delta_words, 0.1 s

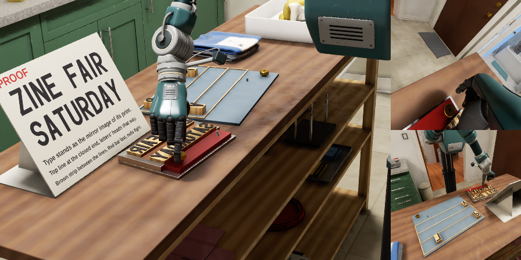R -62 607 1251, 0 100 0, -10 0 -100, 57, tips 15 -4 124, 15 92 127, 6 43 75, -10 40 66, -21 39 60. Base. Camera 664, -2 41 91, 100 5 0

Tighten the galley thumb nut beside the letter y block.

R down 2 tipaway 0 close 13t500513500i500495498m500500500r500500500l500500500 B500500500
